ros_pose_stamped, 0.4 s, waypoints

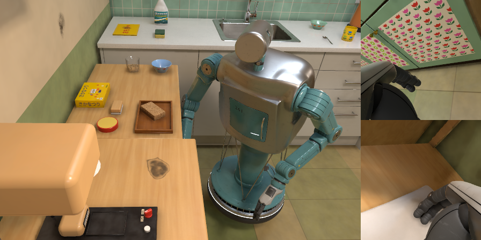R 415 -313 321, 1 -1 -100, 84 -55 2, 40, tips 14 19 124, 23 74 125, 6 74 125. L 290 220 448, 0 0 -100, -100 0 0, 96, tips 15 12 123, 21 -106 124, 4 -106 125. Camera 1169 469 1519, -61 -54 -58, -68 73 3
right_pose: {position: {x: 0.4153, y: -0.3128, z: 0.3207}, orientation: {x: 0.879, y: 0.476, z: 0.003, w: 0.009}}
right_gripper: {position: 0.0404}
right_thumb: {thumb_x: 0.0145, thumb_y: 0.0189, thumb_z: 0.1244}
right_index: {index_x: 0.0234, index_y: 0.0743, index_z: 0.1253}
right_middle: {middle_x: 0.0061, middle_y: 0.0742, middle_z: 0.1250}
left_pose: {position: {x: 0.2900, y: 0.2201, z: 0.4482}, orientation: {x: 0.707, y: -0.707, z: -0.001, w: 0.000}}
left_gripper: {position: 0.0960}
left_thumb: {thumb_x: 0.0152, thumb_y: 0.0119, thumb_z: 0.1231}
left_index: {index_x: 0.0212, index_y: -0.1056, index_z: 0.1243}
left_middle: {middle_x: 0.0041, middle_y: -0.1062, middle_z: 0.1253}

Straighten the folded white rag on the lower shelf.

right_pose: {position: {x: 0.4154, y: -0.3198, z: 0.3176}, orientation: {x: 0.902, y: 0.432, z: 0.003, w: 0.008}}
right_gripper: {position: 0.0397}
right_thumb: {thumb_x: 0.0155, thumb_y: 0.0198, thumb_z: 0.1245}
right_index: {index_x: 0.0237, index_y: 0.0746, index_z: 0.1253}
right_middle: {middle_x: 0.0061, middle_y: 0.0742, middle_z: 0.1260}
left_pose: {position: {x: 0.2901, y: 0.2200, z: 0.4483}, orientation: {x: 0.707, y: -0.707, z: -0.001, w: 0.000}}
